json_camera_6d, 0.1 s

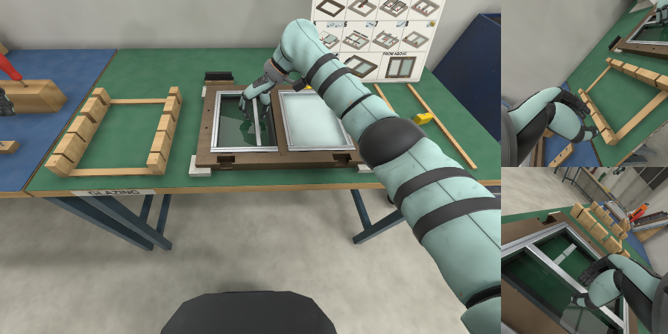R 15 -145 572, 5 62 78, -100 4 3, 23, tips 12 21 105, 17 57 106, 3 57 105. L -412 -80 326, -1 56 83, 3 83 -56, 24, tips 13 -21 105, 17 -58 105, 3 -58 105. Base. Camera 431, 1 -56 -83
{"right": {"position": [0.015, -0.145, 0.572], "rotation": [0.019, 0.782, -0.623, -0.999, 0.045, 0.025], "gripper": 0.023, "thumb": [0.012, 0.021, 0.105], "index": [0.017, 0.057, 0.106], "middle": [0.003, 0.057, 0.105]}, "left": {"position": [-0.412, -0.080, 0.326], "rotation": [1.000, -0.017, 0.019, 0.025, 0.827, -0.561], "gripper": 0.024, "thumb": [0.013, -0.021, 0.105], "index": [0.017, -0.058, 0.105], "middle": [0.003, -0.058, 0.105]}, "base": [0.000, 0.000, 0.000]}

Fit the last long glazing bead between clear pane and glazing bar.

{"right": {"position": [0.015, -0.145, 0.572], "rotation": [0.019, 0.782, -0.623, -0.999, 0.045, 0.026], "gripper": 0.028, "thumb": [0.012, 0.019, 0.105], "index": [0.018, 0.059, 0.106], "middle": [0.003, 0.059, 0.105]}, "left": {"position": [-0.412, -0.080, 0.326], "rotation": [1.000, -0.017, 0.020, 0.025, 0.827, -0.561], "gripper": 0.024, "thumb": [0.013, -0.021, 0.105], "index": [0.017, -0.058, 0.105], "middle": [0.003, -0.058, 0.105]}, "base": [0.000, 0.000, 0.000]}
